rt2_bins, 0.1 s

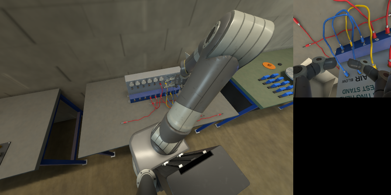R 398 -360 1020, 13 -17 -98, 62 78 -5, 23, tips 0 -24 158, 30 125 157, 0 22 161, -30 124 157. Base. Head -24 56. Camera 4 128 1698, 51 -22 -83, -40 -91 0

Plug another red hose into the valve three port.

0 121 111 126 134 131 108 217 128 128 128 128 128 128 128 128 128 128 128 128 128 128 128 128 128
